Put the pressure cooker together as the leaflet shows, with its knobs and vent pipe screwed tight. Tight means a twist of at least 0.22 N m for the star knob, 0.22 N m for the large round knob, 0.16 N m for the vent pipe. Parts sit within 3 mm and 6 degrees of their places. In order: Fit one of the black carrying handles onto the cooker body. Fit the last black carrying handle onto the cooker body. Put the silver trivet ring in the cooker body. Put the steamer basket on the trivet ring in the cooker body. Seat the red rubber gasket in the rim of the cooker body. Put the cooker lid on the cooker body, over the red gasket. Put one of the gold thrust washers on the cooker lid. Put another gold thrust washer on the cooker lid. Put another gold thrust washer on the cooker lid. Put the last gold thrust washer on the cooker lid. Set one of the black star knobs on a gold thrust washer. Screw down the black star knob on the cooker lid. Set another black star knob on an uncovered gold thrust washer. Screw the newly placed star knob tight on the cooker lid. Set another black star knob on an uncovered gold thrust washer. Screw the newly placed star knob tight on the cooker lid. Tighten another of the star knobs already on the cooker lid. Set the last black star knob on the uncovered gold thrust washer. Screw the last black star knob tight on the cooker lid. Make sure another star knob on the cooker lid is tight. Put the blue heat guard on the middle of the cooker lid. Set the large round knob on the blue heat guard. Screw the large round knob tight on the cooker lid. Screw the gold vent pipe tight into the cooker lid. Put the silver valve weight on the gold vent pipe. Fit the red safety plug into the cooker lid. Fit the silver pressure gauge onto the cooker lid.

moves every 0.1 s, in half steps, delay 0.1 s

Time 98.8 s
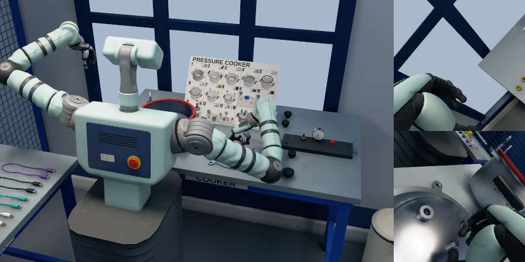C531 R543757646500600500401500512012t514522591i514557592m506536562e565741580 L383693712500600500471500404037t513485605i520436606m505436605e325671640

R499510498t500505500i500495500
R499504498
Ri500495500
Rt500502500i500495500
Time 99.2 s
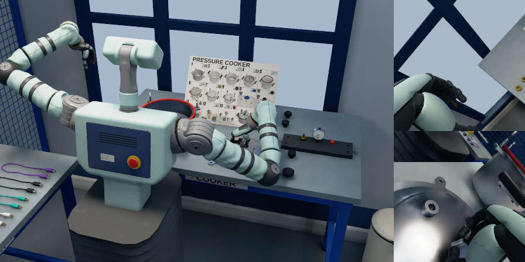C531 R543760646500600500401500512006t514526591i515552592m506536562e563744580 L383693712500600500471500404037t513485605i520436606m505436605e325671640

Ri501495500
Rt500502500i501495500
Rt500503500i501495500
Rt500504500i500500499
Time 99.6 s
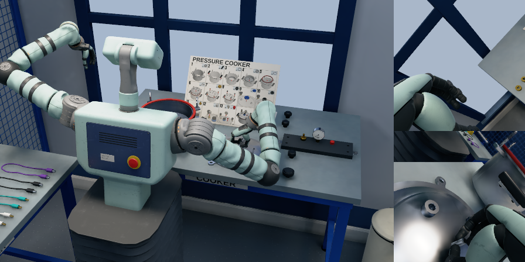C531 R543760646500600500401500512001t515528591i516547592m506536562e563744580 L383693712500600500471500404037t513485605i520436606m505436605e325671640

Rt500504499i500501499
Rt501507496i501491495m500500499
Rt502515490i503483489m500500497
Rt503517488i505480486
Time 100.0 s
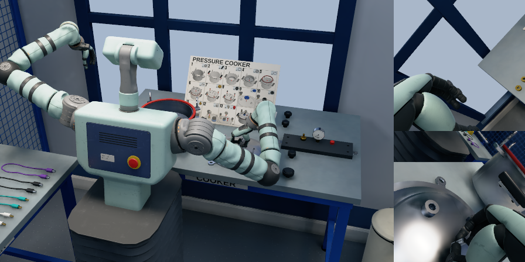C531 R543760646500600500401500512000t515531590i515547592m506536562e563744580 L383693712500600500471500404037t513485605i520436606m505436605e325671640

Rt503519486i505479484m500500497
Rt502516489i504483487m500500497
Rt501512492i503486491
Rt501509494i502489493m500500497
Rt501512493i503487491
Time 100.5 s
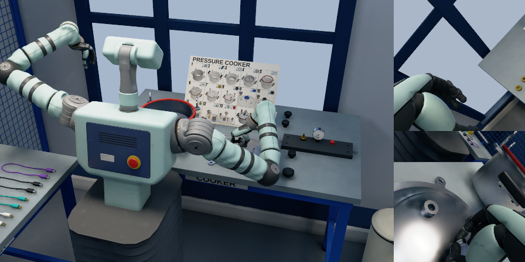C531 R543760647500600500401500512000t515530590i516546592m506536557e563744580 L383693712500600500471500404037t513485605i520436606m505436605e325671640

Rt501514491i503485489m500500497
Rt502516490i504483488
Rt501514492i503485490m500501498
Rt502516490i504483488
Rt503519487i505481485m500501499
Rt503521485i505479482
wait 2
R501490498
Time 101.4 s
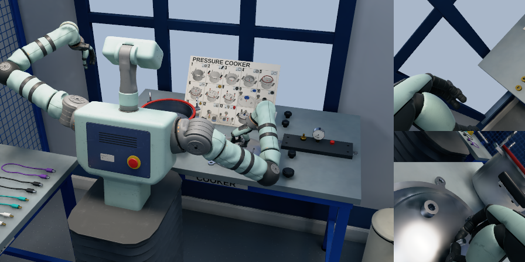C531 R543760647500600500401500512000t515530590i516546592m506538553e563744580 L383693712500600500471500404037t513485605i520436606m505436605e325671640

R501482498
R499468498
R498454499
R497440497500504500500
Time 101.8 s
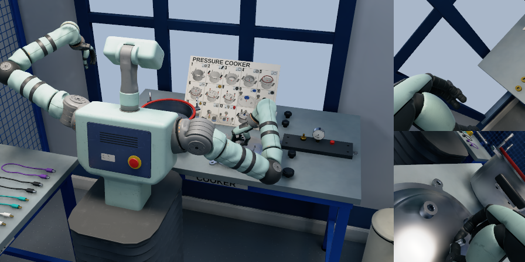C531 R544757647500600500401500512000t515530591i516545593m506538553e565742580 L383693712500600500471500404037t513485605i520436606m505436605e325671640

R497432497500512500500e517470507
R498426499500520500500e516470504
R498418501500528500500e521460500
R496408499499534502500e524452497
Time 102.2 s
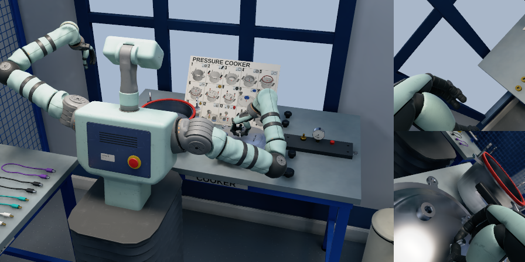C531 R543745646500600500402500520000t514530591i516545593m506538553e568735581 L383693712500600500471500404037t513485605i520436606m505436605e324671640

R493402498501536502500
R484406503501536502500
R475414506501536502500
R461424510501538502500
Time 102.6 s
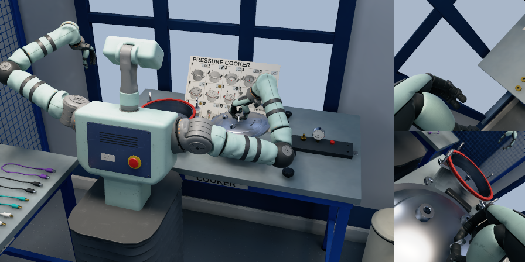C531 R541724647499600500413499549000t514530591i516545593m506538553e574724580 L383693712500600500471500404037t513485605i520436606m505436605e324671640

R450430515502538501500e509464524
R437440521502536501500
R426446524501536502500
R421452524502538501500e500450550
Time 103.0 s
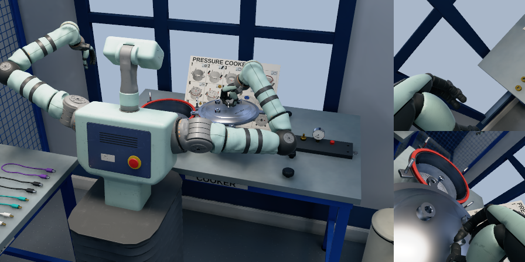C531 R529712652498600501430498571000t514530591i516545593m506538553e576714585 L383693712500600500472500404037t513485605i520436606m505436605e325671640

R417456523502538501500
R413462524502536501500
R411464524502538501500e481440577
R409468523502538501500e468440589
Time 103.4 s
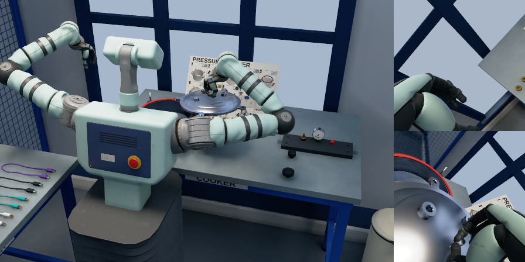C531 R511704658499600502453498588000t514530591i516545593m506538553e575700597 L383693712500600500472500404037t513485605i520436606m505436605e325671640

R409472523504536501500
R415480521504536501500
R420488520504538501500
R418498520502536501500e430450581
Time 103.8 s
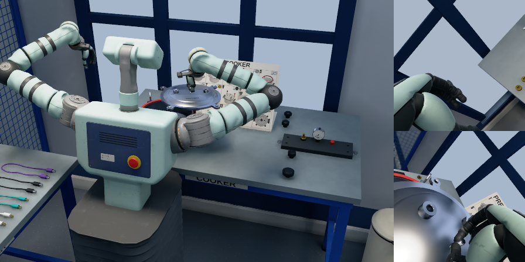C531 R492701663499600504480496598000t514530591i516545593m506538553e566685616 L383693712500600500472500404037t513485605i520436606m505436605e325671640

R419504522502532501500e425458577
R429510519504528501500
R442512515504524499500
R455510511502520499500
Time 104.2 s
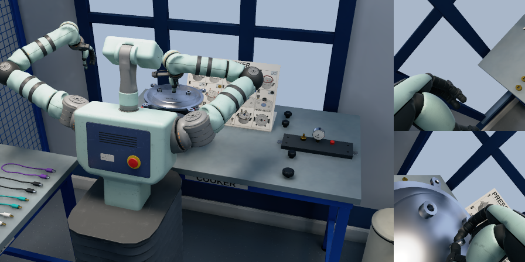C531 R476705668500600505504495600000t515530591i516545593m506538553e550674631 L382693712500600500472500404037t513485605i520436606m505436605e325671640

R467508508502516499500
R478502502502510499500
R487498500502506499500
R496494499
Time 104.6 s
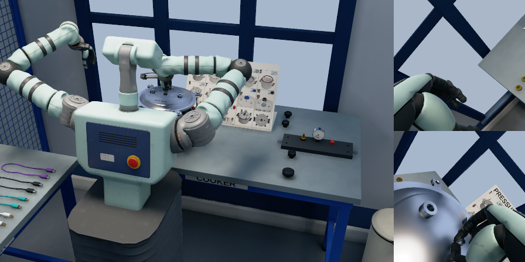C531 R469708670501600505515495599000t515530591i516545593m506538553e540669637 L382693712500600500471500404037t513485605i520436606m505436605e325671640

hold
hold
hold
hold
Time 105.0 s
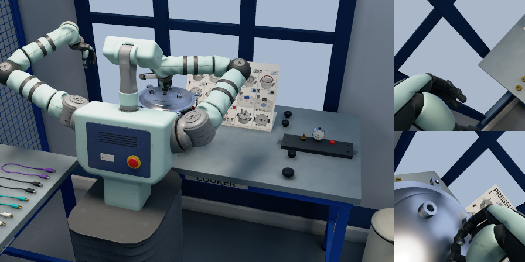C531 R468709671501600506515494599000t515530591i516545593m506538553e539669638 L383693712500600500471500404037t513485605i520436606m505436605e325671640

R501490496
R500488494
hold
hold
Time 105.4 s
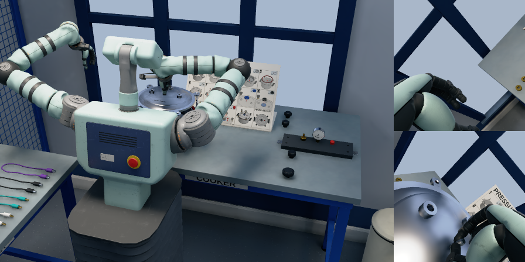C531 R468708670501600506515494599000t515530591i516545593m506538553e539669637 L382693712500600500471500404037t513485605i520436606m505436605e324671640

hold
R504496499
R504502499501498502500
R502508499
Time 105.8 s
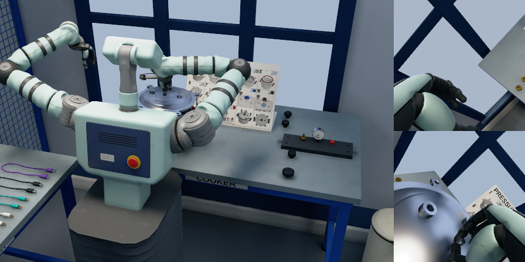C531 R469709671501600506515494599000t515530591i516545593m506538553e539669637 L382693712500600500471500404037t513485605i520436606m505436605e325671640

R501510498500498500500
R501510496
R501510496e500526508
R501508496e502526508
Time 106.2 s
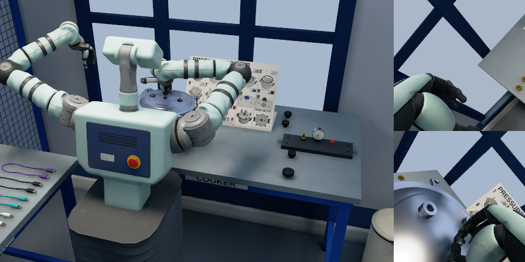C531 R469713671501600506514494599000t514530591i516545593m506538553e540672638 L382693712500600500471500404037t513485605i520436606m505436605e325671640

R501504496e501514504
R501498496e502506501
Re502500499
hold
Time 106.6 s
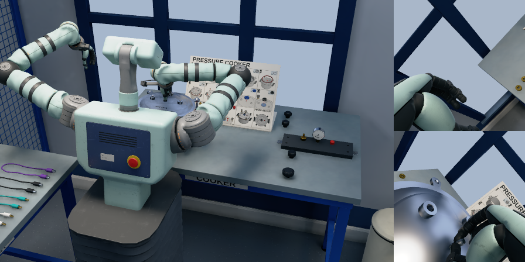C531 R469716671500600506514494599000t514530591i516545593m506538553e540676640 L383693712500600500471500404037t513485605i520436606m505436605e324671640

hold
R501502496
R501512498
R501516498
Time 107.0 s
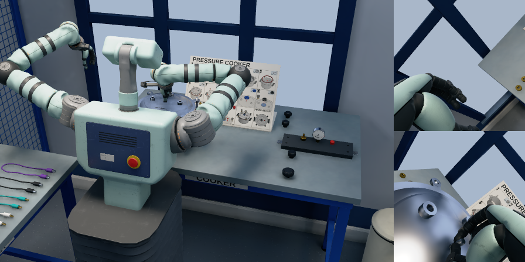C531 R469717671501600506514494599000t515530591i516545593m506538553e540676640 L382693712500600500471500404037t513485605i520436606m505436605e324671640

R501514496
R503512495
R503508495
R501502496
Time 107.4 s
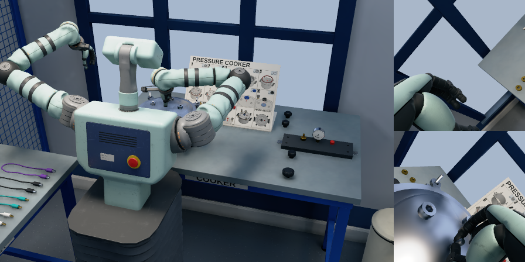C531 R469722671501600506514494599000t515530591i516545593m506538553e540680640 L382693712500600500471500404037t513485605i520436606m505436605e324671640

hold
hold
hold
R501504498t501512493i502488491
R501502498t500501500i500499500
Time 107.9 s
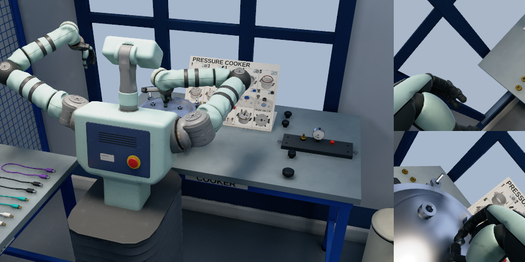C531 R469723671501600506514494599000t515530591i516545593m506538553e540680641 L382693712500600500471500404037t513485605i520436606m505436605e325671640

Rt500499500i500501500
Rt500498500i499502500
Rt500498500i499502500
Rt500497500i499503500
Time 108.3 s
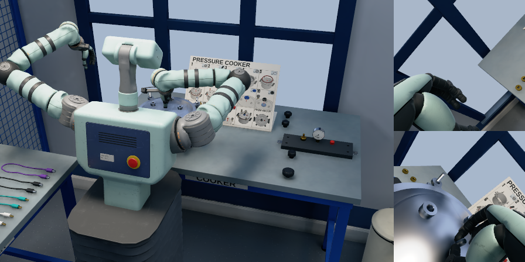C531 R469723671501600506514494599001t514528591i516547593m506538553e540681641 L382693712500600500471500404037t513485605i520436606m505436605e325671640

Rt500492500i499509499m500499503
Rt500494500i499508499m500499506
Rt500498499i500505499m500499506
Rt500502500m500500505
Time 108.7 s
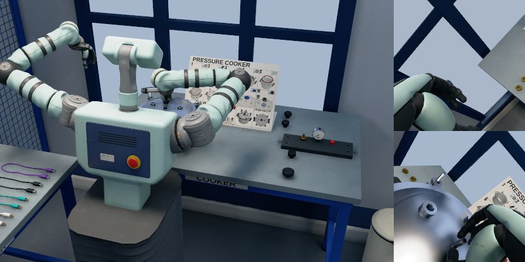C531 R469723671501600506514494599011t514522591i514555592m506536557e540681641 L382693712500600500471500404037t513485605i520436606m505436605e325671640

Rt500502500m500500504
Rt500501500 Lt500503500i499496500m500504498
Lt499510501i497488501m499515490
Lt500519500i496480500m499525474
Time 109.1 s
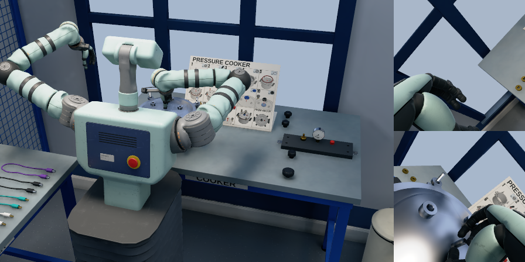C531 R469723671501600506514494599009t514524591i515555592m506536562e540681641 L382693712500600500471500404038t513487605i520434606m505439604e325671640

Lt500521498i495480498m500521466
Lt500515497i495488497m501511473
Lt500508498
Lm501502494
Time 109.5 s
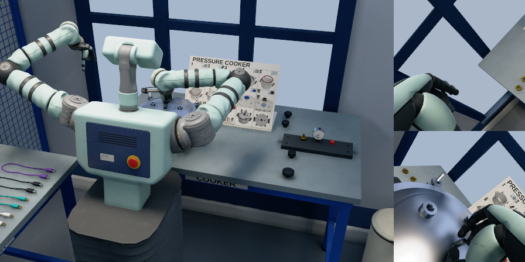C531 R469723671501600506514494599009t514524591i515555592m506536562e540681641 L382693712500600500471500404058t513508603i514412604m505463568e325671640

Lm500500495
hold
hold
hold
R501482498 L511510501500502500500t500493501i500508501
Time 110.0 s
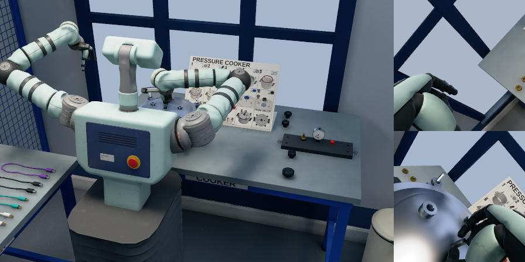C531 R469723671501600506514494599009t514524591i515555592m506536562e540681641 L382693712500600500471500404060t513510603i513411604m505463562e325671640

R505466496 L523526506500506500500t500489498i500514494
R523458501500502500500 L539546513500508500500t500486492i500515489
R544456508 L556564521500510500500t500487487i500511487
R570462512498504501500 L566572526500512500500t500490489i500510492
